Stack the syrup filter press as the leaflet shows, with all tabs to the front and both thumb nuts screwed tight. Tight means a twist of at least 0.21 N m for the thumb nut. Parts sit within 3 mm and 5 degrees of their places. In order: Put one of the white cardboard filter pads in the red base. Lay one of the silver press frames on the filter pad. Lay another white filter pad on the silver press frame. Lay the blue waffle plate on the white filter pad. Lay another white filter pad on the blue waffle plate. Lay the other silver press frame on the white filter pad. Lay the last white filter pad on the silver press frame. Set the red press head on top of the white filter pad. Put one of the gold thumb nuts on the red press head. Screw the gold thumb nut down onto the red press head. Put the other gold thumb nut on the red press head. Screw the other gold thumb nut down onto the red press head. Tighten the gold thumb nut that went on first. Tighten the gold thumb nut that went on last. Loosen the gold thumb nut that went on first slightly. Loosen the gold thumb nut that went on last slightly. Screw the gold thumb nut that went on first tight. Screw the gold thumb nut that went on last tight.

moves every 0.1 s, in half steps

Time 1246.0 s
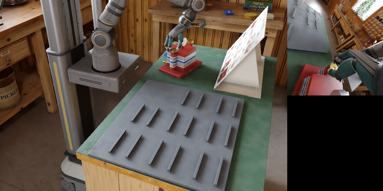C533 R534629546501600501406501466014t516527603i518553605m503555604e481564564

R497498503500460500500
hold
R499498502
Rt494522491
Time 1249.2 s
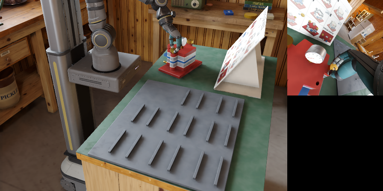C533 R535629547499600500559501419015t514526604i519552605m504554605e443558570

R494498493500430500500
R494498493500430500500
R496498494500428500500
R497498492500428500500
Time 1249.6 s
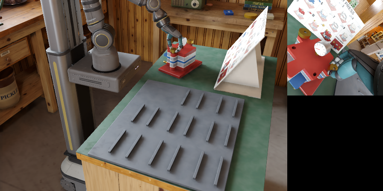C533 R535629548499600500586501450015t514526604i519552605m504555605e436559568

R497498492500428500500
R497498492500430500500
R499498493500438500500
R500498491500460500500t497516494
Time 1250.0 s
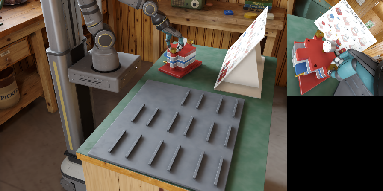C533 R534629548499600499599501486015t514526604i519552605m504555605e433561559

R500498491500480500500
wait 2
Rt498517494m500492497
Rt498511497i499494498m500495498
Rt500502500i500499500m500499500
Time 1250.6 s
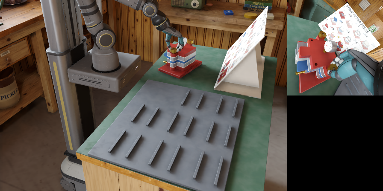C533 R534629548499600499600501491016t514526604i519553605m504555605e433561557

Rt500499500i500501500m500501500
Rt499499500i500501500m500502500
Rt499498500i500502500m500502500
Rt498498500i500502500m500503500
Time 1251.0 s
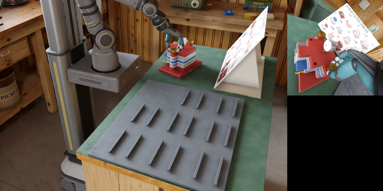C533 R534629547499600499600501491020t515523604i519555606m504557605e433561557

Rt498493500i499508500m500507500
Rt498486499i499514499m500511500
Rt497485499i499512499m499508500
Rt498490500i499506500
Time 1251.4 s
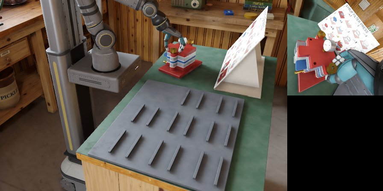C533 R534629547499600499600501491042t513512604i518567605m504566606e433561557

Rt499498500
hold
Rt501503500i500499500
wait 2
R503500499500508500500
R503500499500516500500
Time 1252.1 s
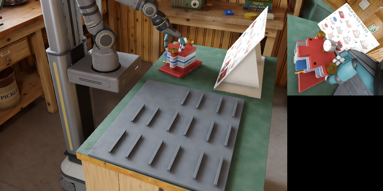C533 R534629547499600499600501490044t513511604i518568605m503567605e433561557

R502500501500522500500
R500502500500522500500
hold
R501502498500508500500
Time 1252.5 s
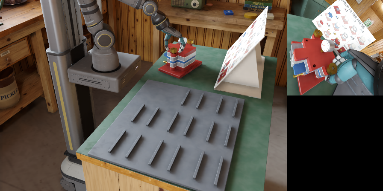C533 R534629547499600499598501479044t513511604i518568605m503567605e433560561

hold
hold
hold
Rt500503500i500497500m500497500
Rt500508500i500491500m500491500
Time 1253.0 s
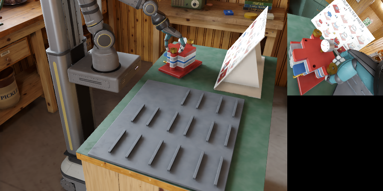C533 R534629547499600499597501477041t513512604i518566605m503566605e434560561

Rt500512500i500488500m500488500
Rt500511500i500488500m500488500
Rt500509501i500494500m500494500
Rt500503499i500496499m500498499
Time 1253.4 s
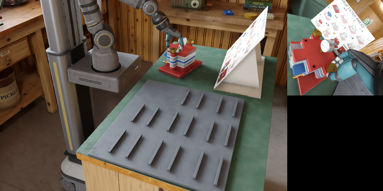C533 R534629547499600499597501477026t513519605i518558606m503557606e434560561

Rt501514496i499490496m500495497
Rt502524491i499483494m500491496
R501500498500504500500t502527490i499481493m501490496
R499498497500522500500t502527490i499480493m501489496
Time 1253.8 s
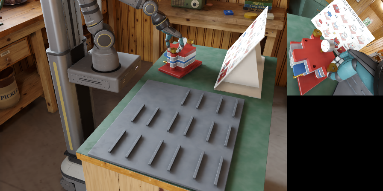C533 R534629547499600499597501476023t513521604i519557605m503557605e434560561

R499498497500542500500
R498498499500556500500
R500498500500560500500t503526490m500488496
R500498500500544500500
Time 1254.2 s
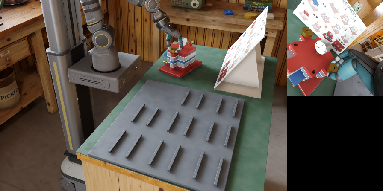C533 R534629547498600500585501448023t513522604i519557605m503557606e435559568

hold
hold
hold
hold
R498498499500522500500
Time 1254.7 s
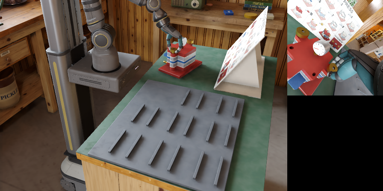C533 R534629547498600499582501443023t513522604i519557605m503557606e437559570

R498498499500542500500
R501498498500560500500
R501498498500560500500
R501498498500544500500
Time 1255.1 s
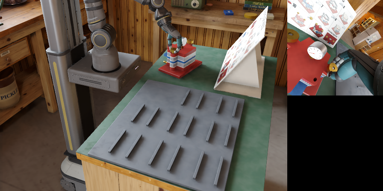C533 R534629547498600500563501422023t513521604i519557605m503557606e441558572

hold
hold
hold
hold
R500498500500516500500
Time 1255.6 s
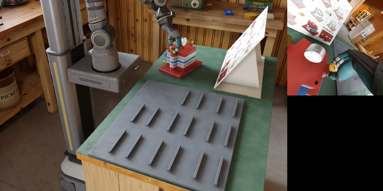C533 R535629547498600500555501416023t513521604i519556605m503557606e443558572

R500498500500532500500
R500498500500544500500
R500500500500544500500
R500500500500532500500
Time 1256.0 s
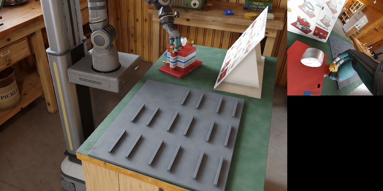C533 R535629546499600500536501407023t512521604i519556605m503557606e447558572

hold
hold
hold
Rt505526490m501488495
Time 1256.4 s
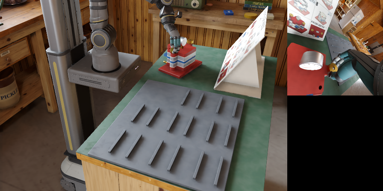C533 R535629546499600500529501404022t512521604i519556605m503557606e449557572

R498500499500502500500
R498500499500512500500
R500500500502522501500
R500500500502530501500
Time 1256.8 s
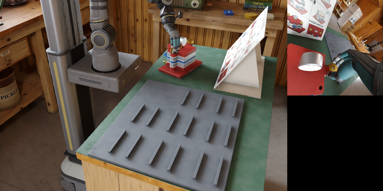C533 R534629546499600500524501403022t514521604i519556605m504557606e450557571

R500500500500532500500
R500500500500524500500
hold
hold
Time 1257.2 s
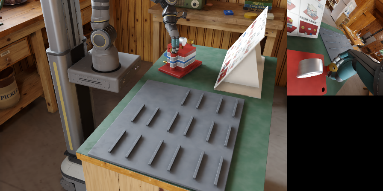C533 R534629546499600501510501400022t514521604i519556605m504557606e454557570

hold
R499500502500512500500
R499500502500524500500
R499500502500532500500
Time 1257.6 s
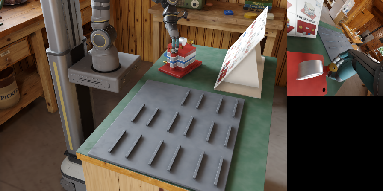C533 R534629546499600501503501400022t514521604i519557605m504557606e456557570

R500500500500532500500
R500500500500524500500
hold
hold
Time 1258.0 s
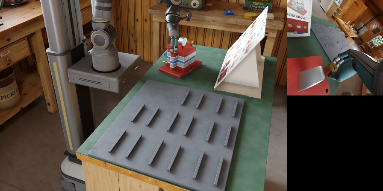C533 R534629546499600500488500401022t513521604i519556605m504557606e460558569

hold
R500500500502512501500
R500498500502524501500
R500500500502532501500
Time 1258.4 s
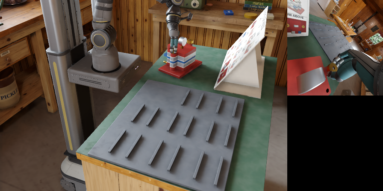C533 R534629546499600501483501402022t513521604i519556605m504557606e461558569

R500500500500534500500
R500500500500524500500
hold
hold
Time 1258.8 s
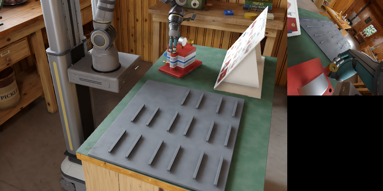C533 R534629546499600501468501405022t513521604i519556605m504557606e465559567

hold
R498500499500512500500
R498500499500524500500
R500500500500532500500
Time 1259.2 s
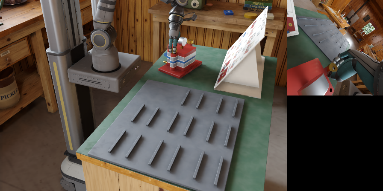C533 R534629546499600501463501407022t513521604i519556605m504557606e466559567

R500500500500534500500
R498500499500524500500
hold
hold
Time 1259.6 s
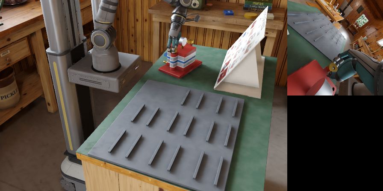C533 R534629546500600501449501414023t513521604i519556605m504557606e470560566

hold
R500498500502512501500
R500498500502524501500
R500498500500534500500
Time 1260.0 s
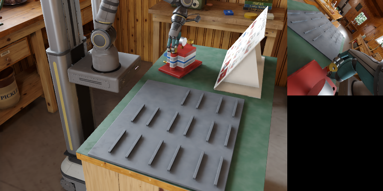C533 R534629546499600501446501416023t513521604i519556605m504557606e471560566

R500498500500534500500
R500498500500524500500t505527490i497481494
hold
hold
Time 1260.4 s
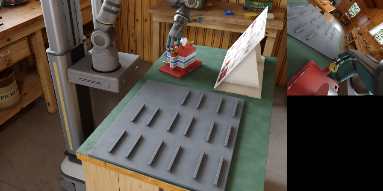C533 R534629546500600501433501426023t513521604i518556605m504557606e474561565

hold
R499498502500520500500
R499498502500536500500
R499498502500536500500
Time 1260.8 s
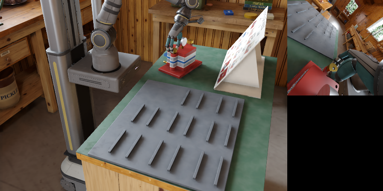C533 R534629546500600501426501433023t514521604i517557606m504557606e476562564

hold
hold
hold
R499498502
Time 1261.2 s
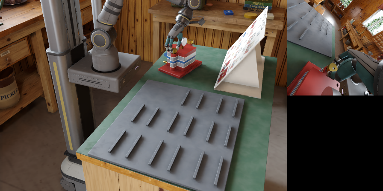C533 R534629546500600501420500440023t514521604i517557606m504556605e478563564

hold
R499498502501504498500
R499498502501522498500
R499498502501536498500
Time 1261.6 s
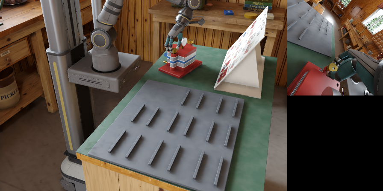C533 R534629546500600501418501442023t515521604i517557606m504556605e478563564

R499498502500532500500
Rt502527490i500481493
hold
hold
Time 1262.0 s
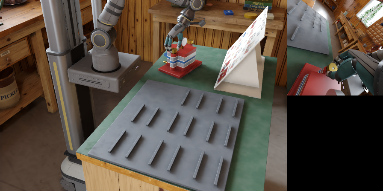C533 R534629546500600501411501454023t515521604i518557606m504556605e480564563

R502498501502520501500
R502498501502536501500
R502498501502536501500
hold
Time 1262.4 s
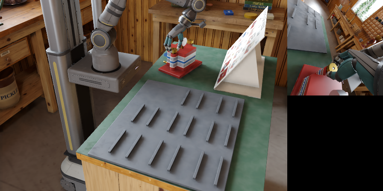C533 R534629546500600501405500468023t513521604i519556606m504557606e482565562

hold
hold
hold
R501498503501520498500
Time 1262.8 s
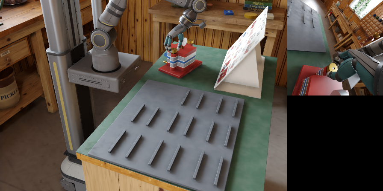C533 R534629546500600501404500471023t513521604i519556606m504557606e482565562

R501498503501536498500
R501498503501534498500
R501498503500520500500
hold
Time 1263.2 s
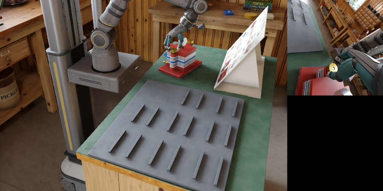C533 R533629546501600501401501486023t512521604i519556606m504557606e484566561

hold
hold
Rt503514496i498490497m500493497
Rt499500500i500499500m500499500
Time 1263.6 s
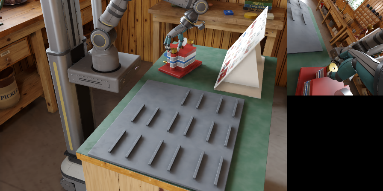C533 R533629546500600501401500488023t512521604i519556606m504557606e484566561

Rt500499500i500501500m500501500
Rt500499500i500501500m500502500
Rt500498500i500502500m500502500
Rt500497500i500502500m500502500
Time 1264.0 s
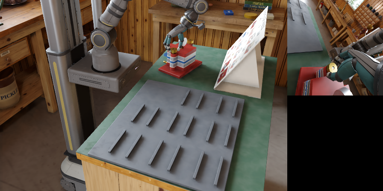C533 R534629546500600501401501488028t512519604i520560606m504560606e484566561

Rt500492500i499508499m500507499
Rt500492500i499510499m500508499
Ri498508499m500506499
Ri499503500
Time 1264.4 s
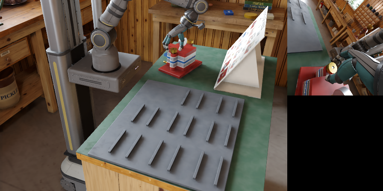C533 R534629546501600501401501488043t512512604i519568605m504567605e484566561

Ri499499500
Rt501500500
hold
hold
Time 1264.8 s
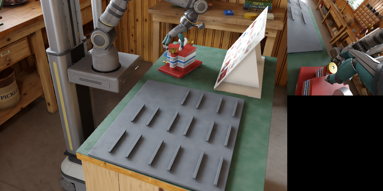C533 R534629546501600501401501488044t513511604i518568605m504568605e484566561

hold
hold
hold
hold
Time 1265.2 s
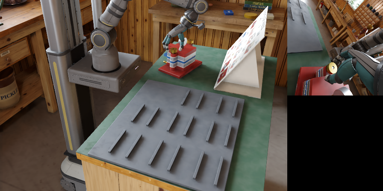C533 R534629546501600501401501488044t513511604i518568605m504568605e484566561

hold
hold
hold
hold
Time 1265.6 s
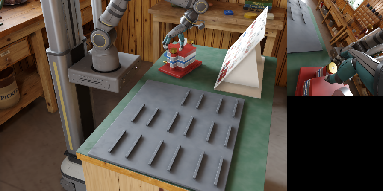C533 R534629546501600501401501488044t513511604i518568605m504568605e484566561

hold
hold
hold
hold
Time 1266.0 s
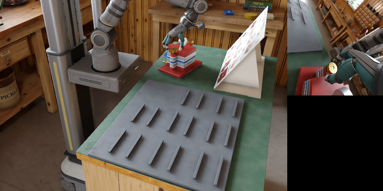C533 R534629546501600501401501488044t513511604i518568605m504568605e484566561

hold
hold
hold
hold
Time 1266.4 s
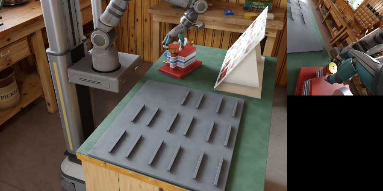C533 R534629546501600501401501488044t513511604i518568605m504568605e484566561

hold
hold
hold
hold
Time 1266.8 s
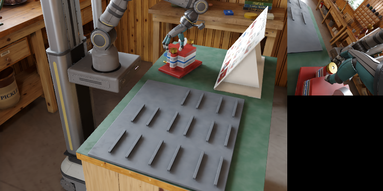C533 R534629546501600501401501488044t513511604i518568605m504568605e484566561

hold
hold
hold
hold
hold
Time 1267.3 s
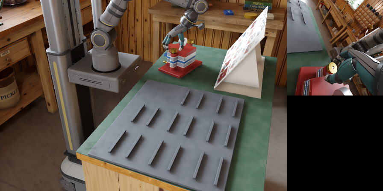C533 R534629546501600501401501488044t513511604i518568605m504568605e484566561

hold
hold
hold
hold
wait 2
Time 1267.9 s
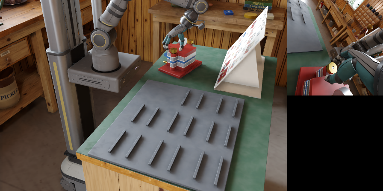C533 R534629546501600501401501488044t513511604i518568605m504568605e484566561

hold
hold
hold
hold
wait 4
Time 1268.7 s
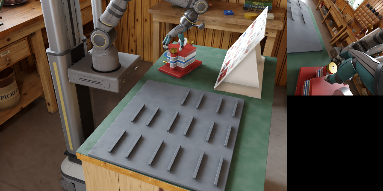C533 R534629546501600501401501488044t513511604i518568605m504568605e484566561

hold
hold
hold
hold
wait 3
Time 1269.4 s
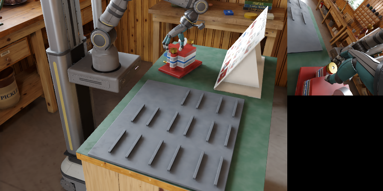C533 R534629546501600501401501488044t513511604i518568605m504568605e484566561

hold
hold
hold
hold
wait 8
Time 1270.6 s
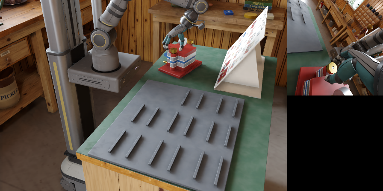C533 R534629546501600501401501488044t513511604i518568605m504568605e484566561

hold
hold
hold
hold
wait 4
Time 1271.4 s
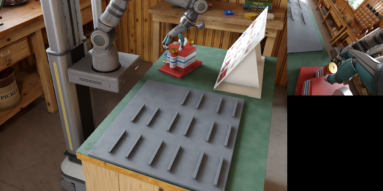C533 R534629546501600501401501488044t513511604i518568605m504568605e484566561

hold
hold
hold
hold
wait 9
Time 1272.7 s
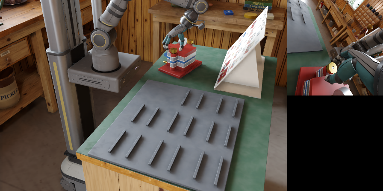C533 R534629546501600501401501488044t513511604i518568605m504568605e484566561

hold
hold
hold
hold
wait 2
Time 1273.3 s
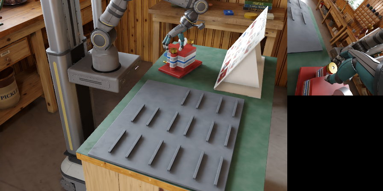C533 R534629546501600501401501488044t513511604i518568605m504568605e484566561

hold
hold
hold
hold
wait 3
